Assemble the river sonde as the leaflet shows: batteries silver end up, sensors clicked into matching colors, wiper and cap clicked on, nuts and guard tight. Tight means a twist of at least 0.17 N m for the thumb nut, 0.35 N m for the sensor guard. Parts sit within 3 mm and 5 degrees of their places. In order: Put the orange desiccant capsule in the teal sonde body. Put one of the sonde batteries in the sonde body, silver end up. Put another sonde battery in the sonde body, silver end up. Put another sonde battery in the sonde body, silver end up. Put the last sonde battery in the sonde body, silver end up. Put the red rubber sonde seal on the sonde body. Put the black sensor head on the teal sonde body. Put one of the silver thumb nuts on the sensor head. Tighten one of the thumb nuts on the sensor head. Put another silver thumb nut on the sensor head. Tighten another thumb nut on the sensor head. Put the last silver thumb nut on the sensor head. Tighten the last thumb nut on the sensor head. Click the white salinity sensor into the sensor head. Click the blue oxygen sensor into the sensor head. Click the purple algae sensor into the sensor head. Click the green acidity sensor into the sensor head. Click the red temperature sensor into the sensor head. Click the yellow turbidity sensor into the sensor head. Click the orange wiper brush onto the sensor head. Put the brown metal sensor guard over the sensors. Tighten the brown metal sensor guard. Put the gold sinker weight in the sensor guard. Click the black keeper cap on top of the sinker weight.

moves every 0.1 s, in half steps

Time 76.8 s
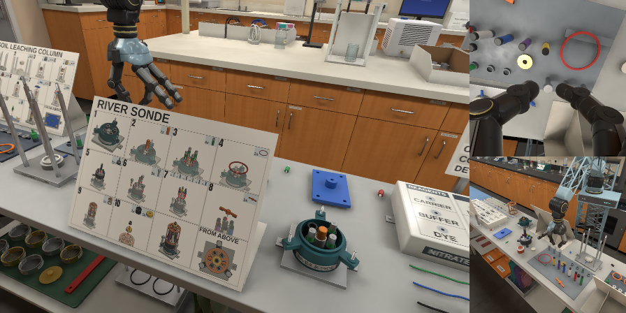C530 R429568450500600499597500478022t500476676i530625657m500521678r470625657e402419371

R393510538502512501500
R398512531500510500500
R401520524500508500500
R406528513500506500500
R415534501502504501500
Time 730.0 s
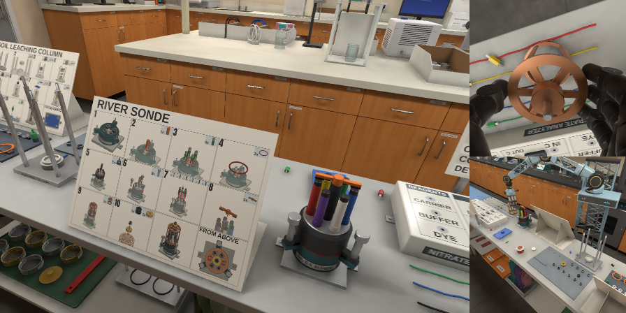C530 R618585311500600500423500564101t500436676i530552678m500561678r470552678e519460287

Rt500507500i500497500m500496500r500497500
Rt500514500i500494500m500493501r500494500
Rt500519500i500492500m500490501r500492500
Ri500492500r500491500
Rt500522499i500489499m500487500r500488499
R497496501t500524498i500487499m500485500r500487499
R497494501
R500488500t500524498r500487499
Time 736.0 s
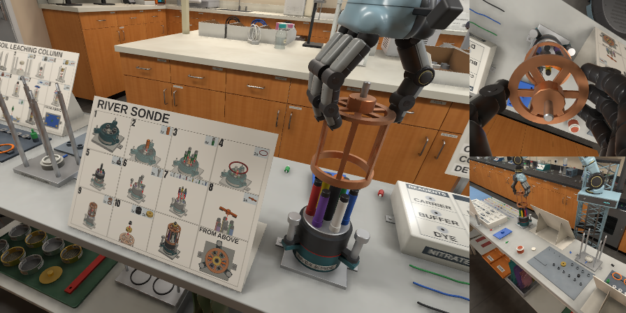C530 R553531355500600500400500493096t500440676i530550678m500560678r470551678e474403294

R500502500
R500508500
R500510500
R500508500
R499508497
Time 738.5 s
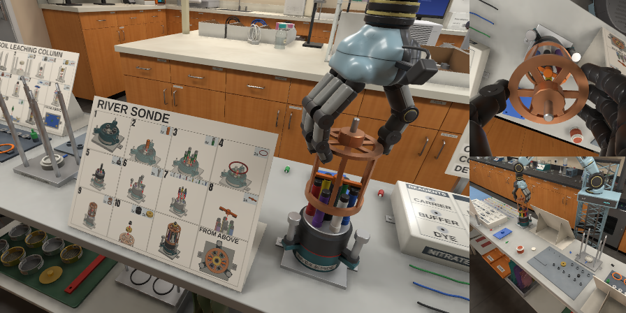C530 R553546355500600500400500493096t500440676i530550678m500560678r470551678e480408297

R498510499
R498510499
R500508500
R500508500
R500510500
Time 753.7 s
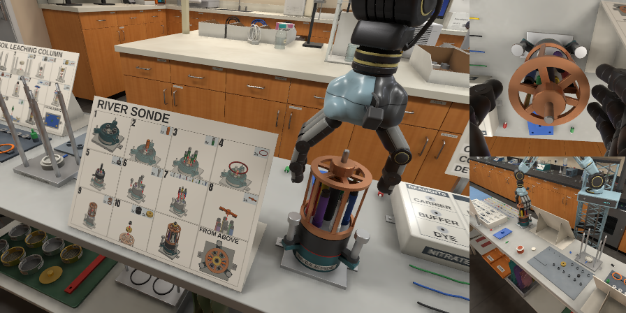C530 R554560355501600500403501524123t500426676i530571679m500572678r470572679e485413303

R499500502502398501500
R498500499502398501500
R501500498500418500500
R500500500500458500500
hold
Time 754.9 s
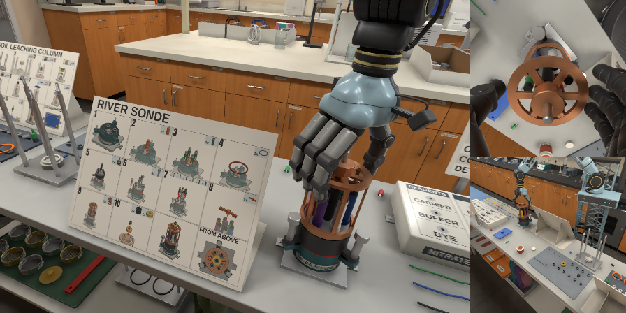C530 R553561354500600500409500459113t500430676i530567678m500567678r470567678e490416293

Rt500502500i500495500m500495500r500495500
Rt500503500i500495500m500495500r500494500
Rt500504500i500495500m500494500r500494500
Rt500504500i500495500m500494500r500494500
Rt500505500i500495500m500499500r500494500
Rt500505500i500495500r500494500
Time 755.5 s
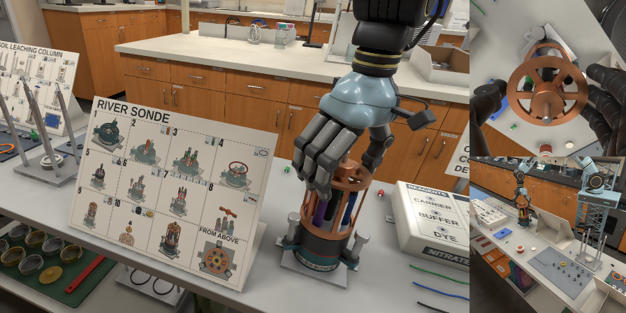C530 R553561354500600500409500459102t500435676i530558678m500560678r470556678e490416293

Rt500505500i500495500r500495500
Rt500505500i500495500r500495500
Rt500500501i500495500r500495500
Rt500499500i500495500r500499500
Ri500495500
Ri500495500
Ri500499500
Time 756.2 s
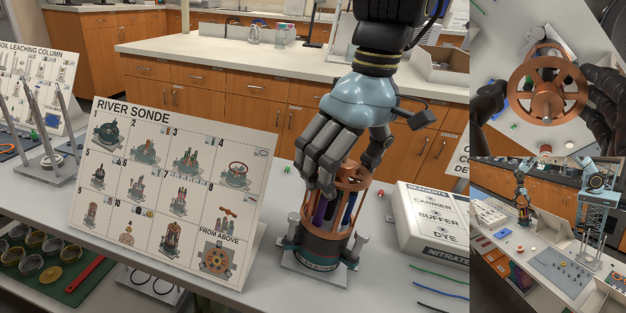C530 R553561354500600500409500459099t500438676i530549678m500561678r470551678e490416293

Rt500507500i500499500m500498500r500498500
Rt500510500i500497500m500496500r500496500
R498500504t500511500i500496500m500495500r500495500
R498500504500510500500i500495500
R498500504500532500500i500495500m500494501r500495500
R497502503500550500500
R498502504500556500500
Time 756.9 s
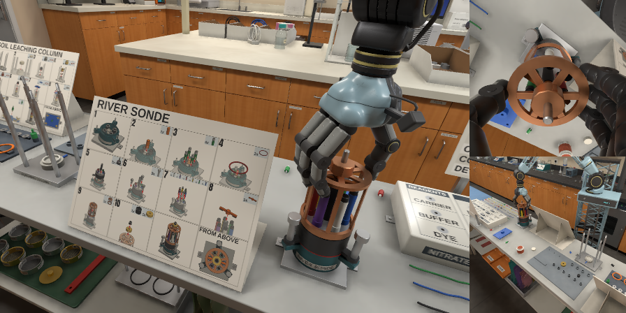C530 R553561355500600500401500483098t500439675i530548678m500560678r470550678e489415296

R498502504500556500500m500494500
R499502502500558500500
R499502502500558500500
R499502502500558500500
R498500504500556500500
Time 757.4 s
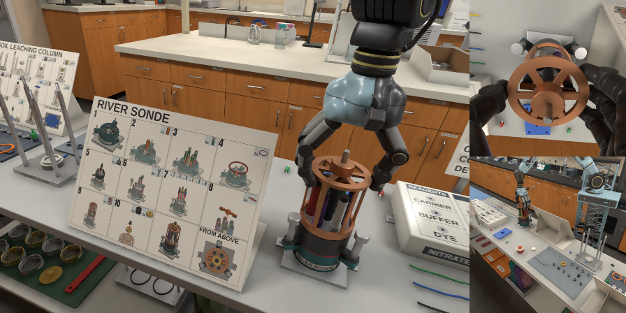C530 R553561355500600500406500534097t500439675i530548678m500560678r470550678e486414302

R500500504500556500500
R501502503500558500500
R501502503500558500500
R501502503500558500500
R501500503500556500500
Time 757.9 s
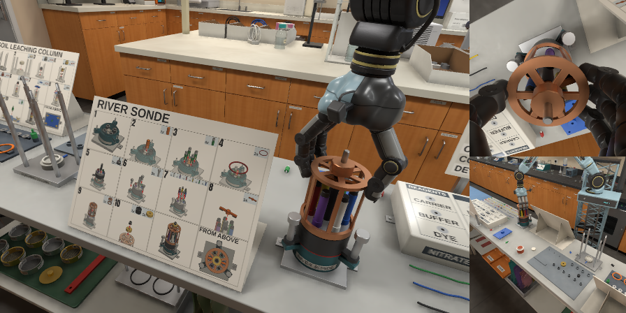C530 R553561355500600500435500576097t500439675i530548678m500560678r470549678e483413309

R501500503500556500500
R501502503500558500500
R501502503500558500500
R501502503500558500500
R502502501501556498500
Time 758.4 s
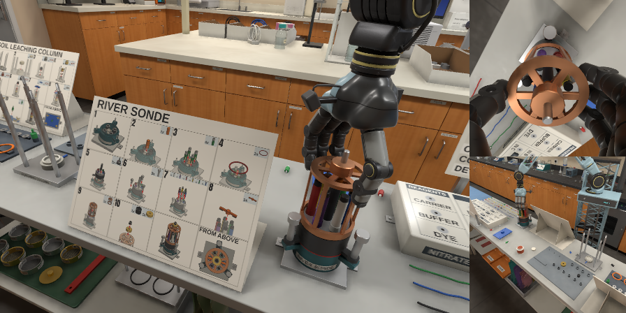C530 R553561355500600499476501597097t500439675i530547678m500560678r470549678e480412315

R502502501501556498500
R502500501500558500500
R502502501500558500500
R502502501500558500500
R502500501500558500500
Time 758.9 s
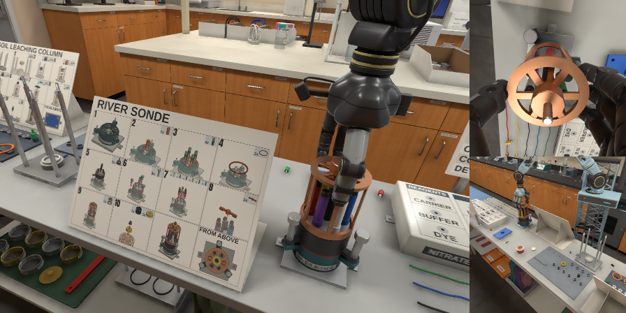C530 R553561355500600499532501595097t500439675i530547678m500560678r470549678e476412321

R502502501500556500500
R502502501501556498500
R502500501501556498500
R503502499500558500500
R503502499500558500500
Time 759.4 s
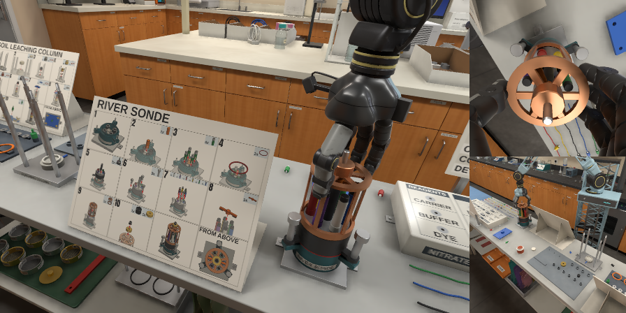C530 R554561355500600499575501567097t500439675i530547678m500560678r470549678e474413327

R503502499501556498500
R501502498501556498500
R501502498500556500500
R501500498500556500500
R501500498501556498500
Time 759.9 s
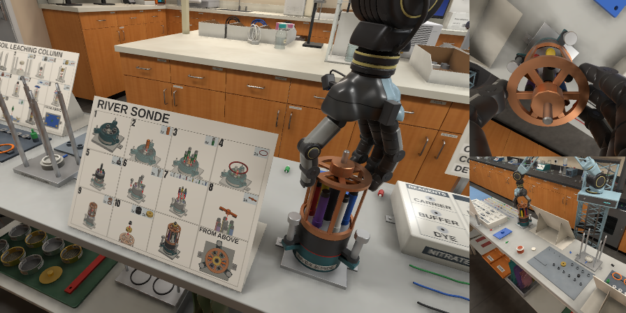C530 R554561355500600500598501522097t500439675i530547678m500560678r470549678e471414333

R501502498501558498500
R501502498500558500500
R501502498500556500500
R501502498501556498500
R501500498499556497500
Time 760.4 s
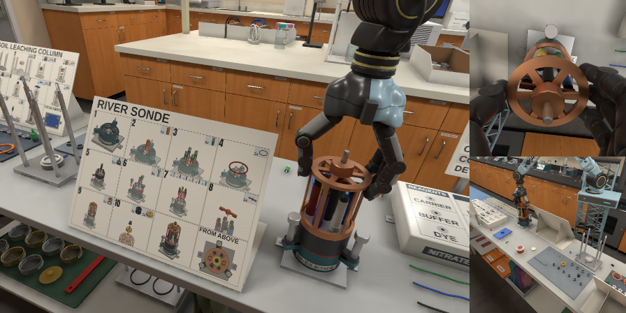C530 R554561355500600500595500470097t500439675i530547678m500560678r470549678e468416339

R501502498498556499500
R498502499500556500500
R498500499500556500500
R498502499500556500500
R498502499498556499500
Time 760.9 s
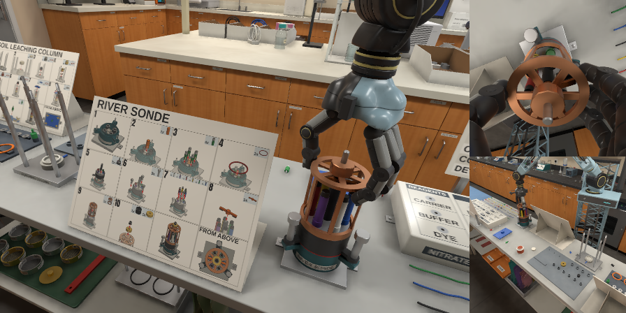C530 R554561355499600500568501427097t500440675i530547678m500560678r470549678e465418345

R498502499498556499500
R498502499500556500500
R498502499500556500500
R498502499500556500500
R498500499498556499500
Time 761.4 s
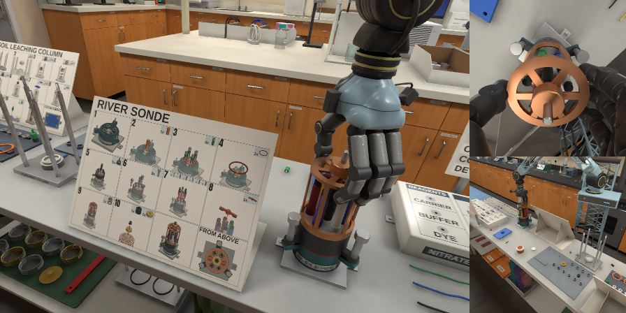C530 R554561355500600500523500403097t500440675i530547678m500560678r470548678e462421352

R498502499498554499500
R498502499500554500500
R498502499500556500500
R497502501500556500500
R497502501498556499500
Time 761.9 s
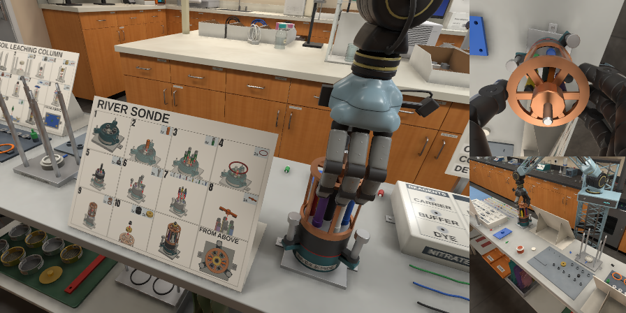C530 R554561355500600501472501404097t500440675i530547678m500560678r470548678e459425358

R497502501498556499500
R497500501500556500500
R497502501500556500500
R497502501500556500500
R497502501500556500500
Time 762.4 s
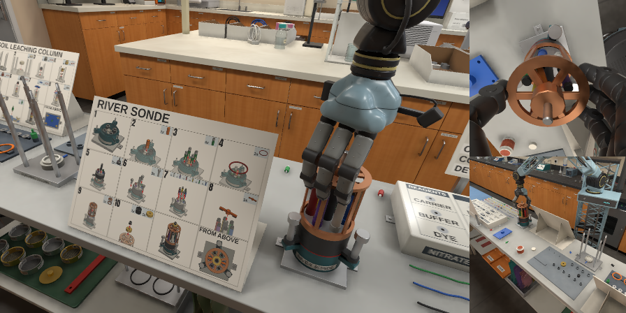C530 R553561355500600500428501430097t500440675i530547678m500560678r470548678e456429364

R499502502500556500500
R499502502499556502500
R499502502500544500500
hold
R497500501500504500500
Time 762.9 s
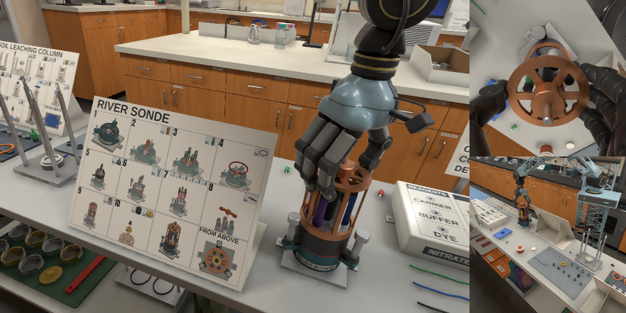C530 R553562355500600500409501459097t500440675i530547678m500560678r470548678e455433368

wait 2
Rt500513500i500494499m500491500r500496499
Rt500520499i500491498m500488500r500493499
Rr500493499
Rt500521499i500490499m500486500r500492499
R499500502499506502500
R497500501499510502500
R497500501499512502500
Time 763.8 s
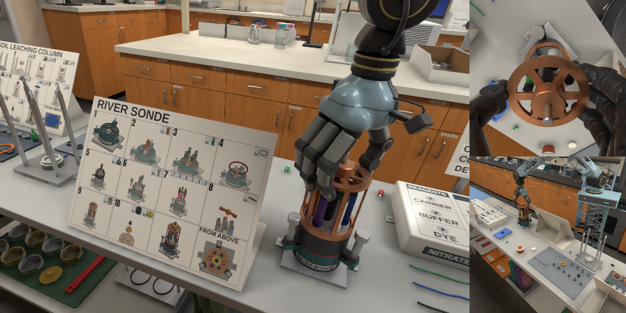C530 R553562355500600501408501461096t500441675i530546678m500560678r470547677e455434368

R497500501499512502500
R499500502499512502500
R499500502500514500500
R499500502500514500500
R499500502499512502500
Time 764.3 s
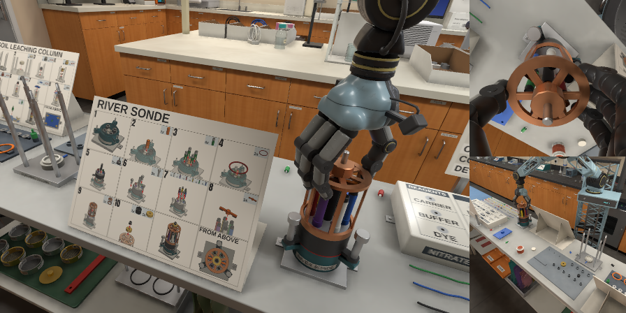C530 R553562355501600501404501471096t500441675i530545678m500560678r470546677e454434369

R499500502499510502500
R499500502499508502500
R499500502499506502500
R499500502499506502500
R499500502500506500500
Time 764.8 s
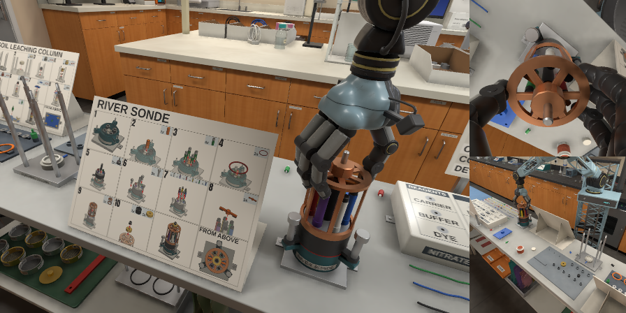C530 R553562355501600500403501477096t500441675i530545678m500560678r470546677e454435370

R499500502499508502500
R500500500500500500500
hold
hold
hold
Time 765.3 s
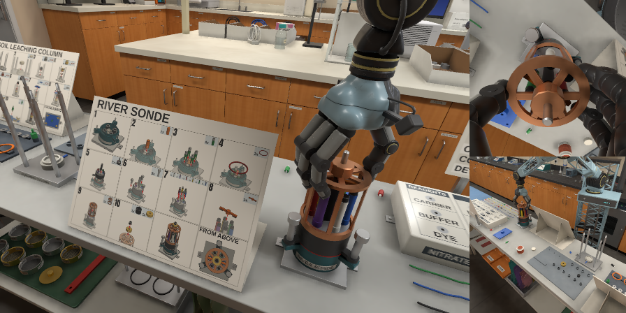C530 R553562355501600500403501478096t500441675i530545678m500560678r470546677e454435370

hold
R500500500500502500500
R500500500500504500500
R500500500500506500500
R500500500500506500500
R500500500500508500500
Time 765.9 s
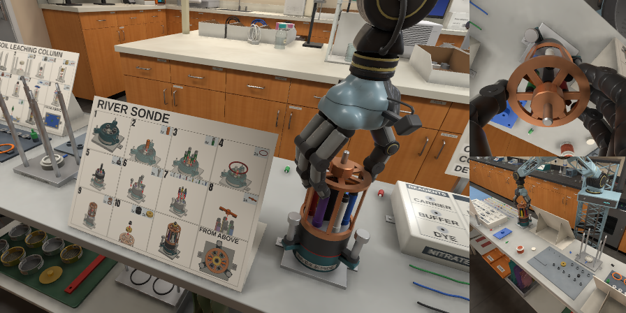C530 R553562355501600501402501480096t500441675i530545678m500560678r470546677e453435370

hold
R500500500499506502500
hold
R500500500500504500500
hold
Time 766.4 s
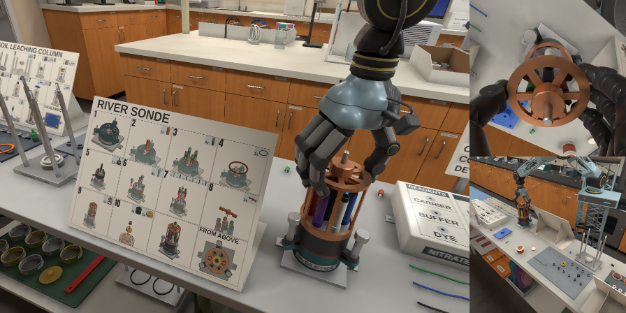C530 R553562355501600500402501482096t500441675i530545678m500560678r470546677e453435370

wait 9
Rt500511500i500495499m500493500r500497500
Rt500499500i500499500m500500501r500499500
Ri500501500m500501500r500501500
hold
Rt500499500i500501500m500501500r500501500
Ri500501500r500501500
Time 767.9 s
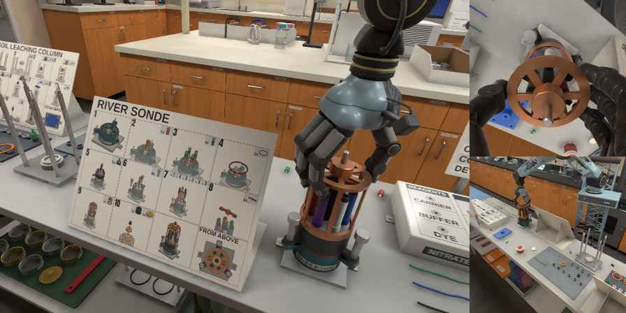C530 R553562355501600500401501483100t500438675i530547678m500562678r470548677e453436371

Rt500495500i500505500m500505500r500505500
Rt500492500i500514500m500507500r500514500
Rt500490500i500519500m500509500r500518500
Rt500490500i500518500m500510500r500516500
Rt500489500i500514500m500510500r500513500
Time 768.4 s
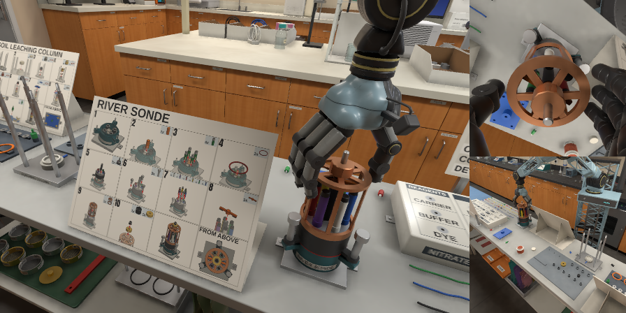C530 R553562355501600500401501483120t500429676i530566678m500572678r470566678e453436371

Rm500506500
Rt500496500m500502500
Rt500501500m500499500
Rm500498500
Rm500497500
hold
Rm500498500
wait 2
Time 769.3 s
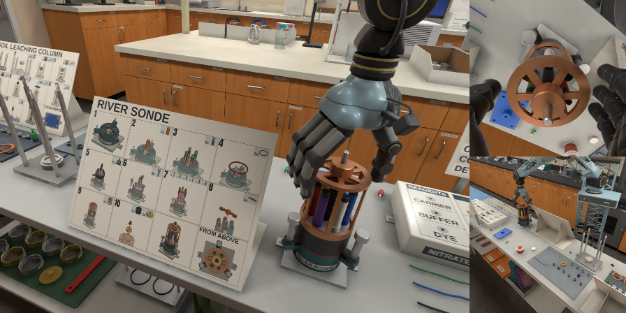C530 R553562355501600500401501484127t500424676i530573678m500574678r470573678e453436371

R500486500
R500470500
R500452500
R499444502
R499440502499498502500
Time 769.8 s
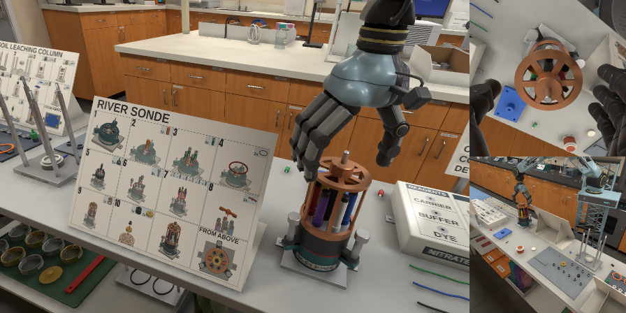C530 R553552355501600500401501483127t500424676i530573678m500574678r470573678e451431369

R501438503
R505440513499490502500
R506448526499482502500
R510466543500472500500
R512486555500466500500
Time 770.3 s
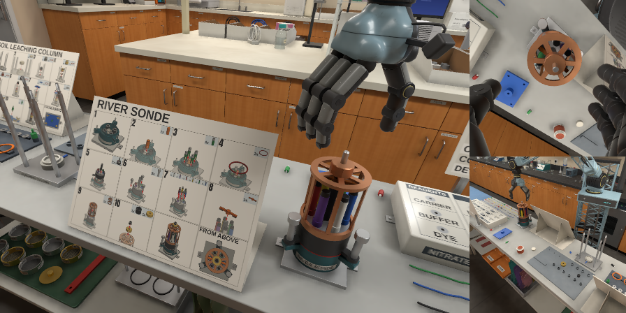C530 R555539361500600500405500468127t500424676i530573678m500574678r470573678e448426366

R514498560500462500500
R513502562500462500500
R510502558500462500500
R506502559502462501500
R500504558502462501500e501510507
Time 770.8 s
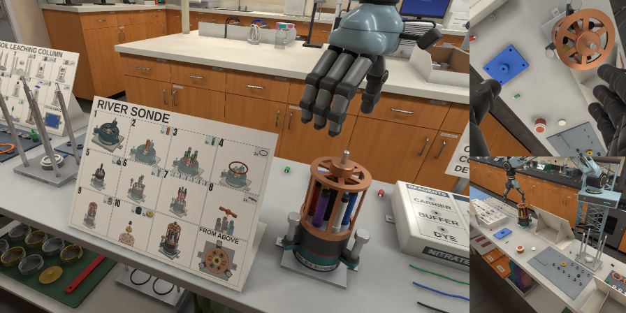C530 R558539377499600500422499437127t500424676i530573678m500574678r470573678e450429367

R494506556501462498500
R483510558501462498500
R476512553502462501500
R470514550502464501500
R462516549500464500500
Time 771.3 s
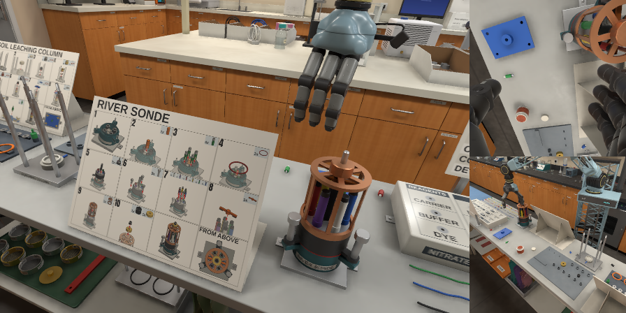C530 R552543391500600500448500415127t500424676i530573678m500574678r470573678e448430369

R451518549500462500500
R446520547500462500500
R445522544502462501500
R443522543500462500500
R442522545500462500500
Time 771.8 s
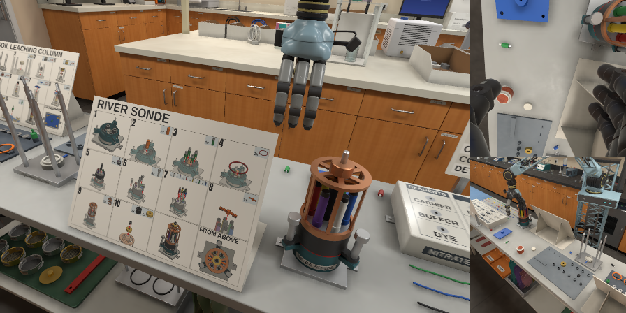C530 R538548403500600500481500402127t500424676i530573678m500574678r470573678e441428371

R441522547500462500500
R442520545500462500500
R442520545502464501500
R438522546502464501500
R434524544500462500500
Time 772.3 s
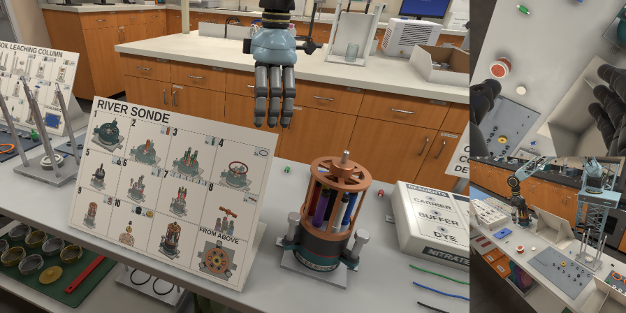C530 R523554415500600500515500401127t500424676i530573678m500574678r470573678e434426372

R429524546500462500500
R424526547500462500500
R420526542500464500500
R414526540500464500500e458496508
R411524537502466501500
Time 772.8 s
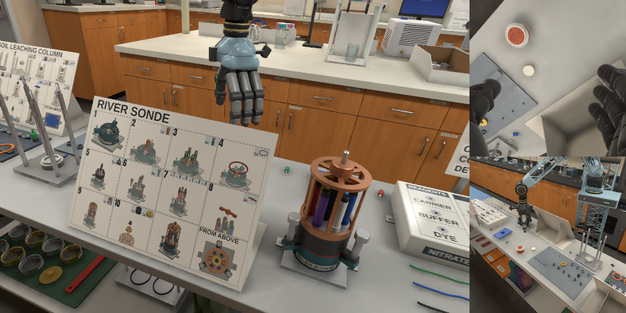C530 R502561427500600500548500412127t500424676i530573678m500574678r470573678e425425374

R411524532500470500500
R412522529500472500500
R410522528500474500500
R412522524500474500500
R412524524499474502500
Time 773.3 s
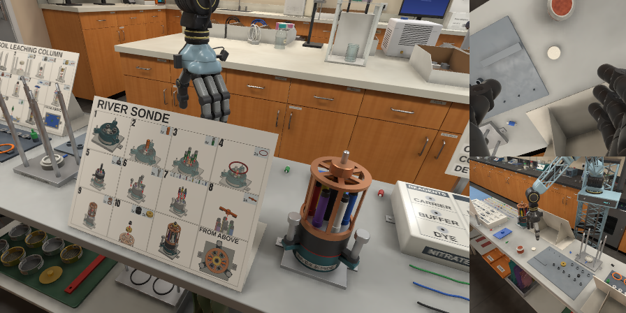C530 R479567434500600500568500427127t500424676i530573678m500574678r470573678e414423374

R412524524499474502500
R412524524502476501500
R410524523502474501500
R409524525500474500500
R410522528500474500500
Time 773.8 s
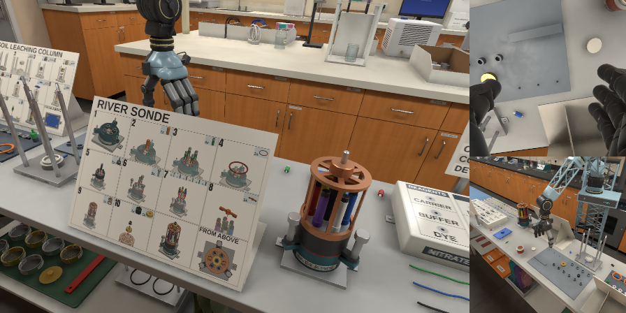C530 R455574441500600500583500445127t500424676i530573678m500574678r470573678e405424375

R409522527500474500500
R412522524500474500500
R410524523500474500500
R412524524502476501500
R414522525502476501500
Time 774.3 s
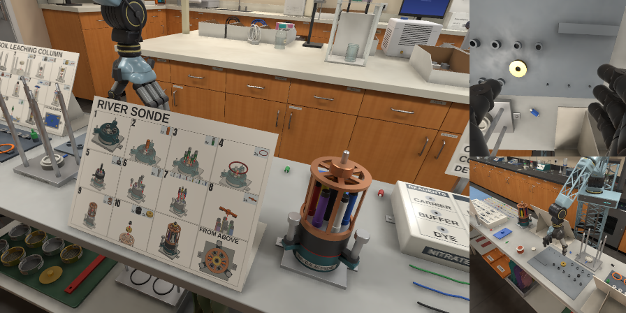C530 R432580447500600500594500466127t500424676i530573678m500574678r470573678e395426377

R424530522499478502500
R438540520499484502500
R455550514500490500500
R472548510
R485540505
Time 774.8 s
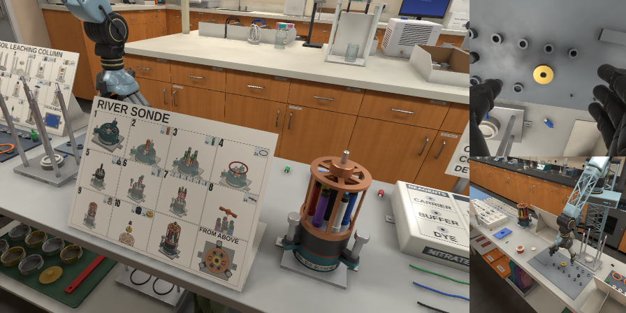C530 R419591452500600499597500476127t500424676i530573678m500574678r470573678e388433382

R492528503
R497514501
hold
R500500500
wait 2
Rt500497501i500509499m500502501r500508499
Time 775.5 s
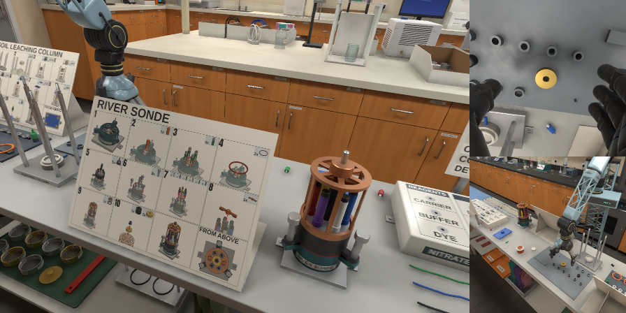C530 R418594452500600500597500476127t500424676i530573678m500574678r470573678e388436383

Rt500492501i500522495m500508501r500526495
Rt500487501i500539487m500513501r500536489
Rt500488500i500537483m500513499r500538482
Rt500494500i500524486r500526484
Rt500496499i500512491
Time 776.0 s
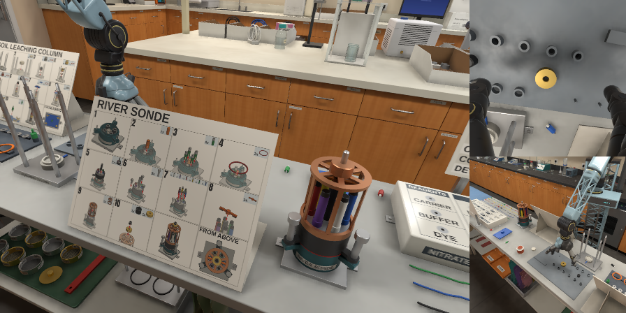C530 R418593452500600500597500476152t500410677i530619661m500590678r470621660e388436383

Ri500507494m500501500r500506495
hold
Rt500502500m500497500r500501499
Rt500505500m500494500
Rt500508500m500491500
Rt500510500m500491500
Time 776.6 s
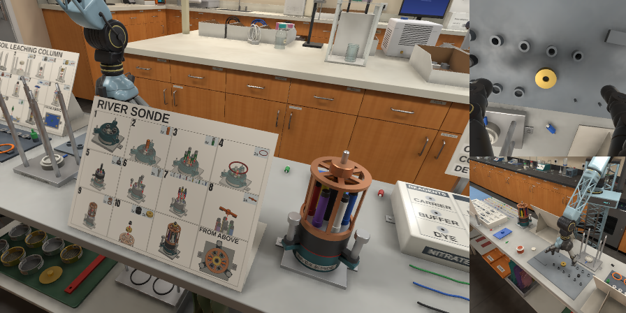C530 R418593452500600500597500476147t500414676i530624657m500584678r470624657e388436383

Rt500510500m500490500
Rt500509500m500490500
Rt500507500m500490500
Rt500506500m500489500
Rt500506499m500489500
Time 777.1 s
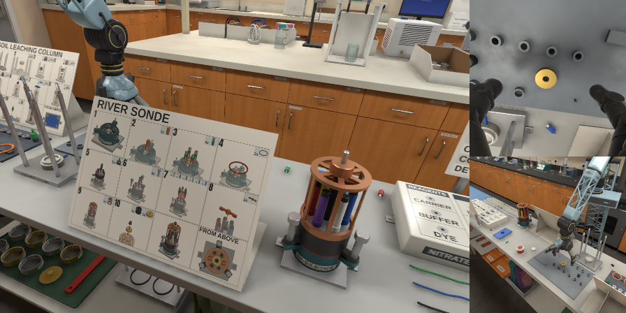C530 R418593452500600500597500476118t500426677i530624657m500567678r470625657e388436383

Rt500507499m500489500
Rt500508500m500489500
Rt500508500m500489500
Rt500509500m500489499
Rt500509500m500489494
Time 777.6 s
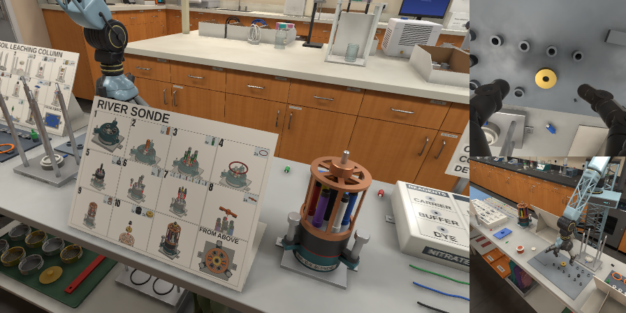C530 R418593452500600500597500476093t500436676i530624657m500552678r470625657e388436383

Rt500509500m500489489
Rt500509500m500489485
Rt500509500m500496493
Rt500509496m500496493
Rt500510491
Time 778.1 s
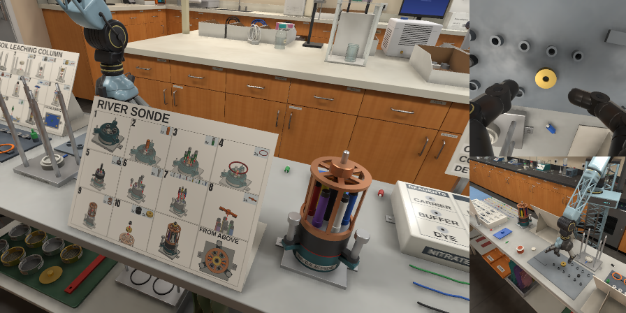C530 R418593452500600500597500476065t500448676i530624657m500536664r470625657e388436383

Rt500511487
Rt500510485
Rt500506495i500499501m500497499r500499501
Rt500500504i500497503m500494499r500494505
Rt500497502i500501500m500501500r500501500
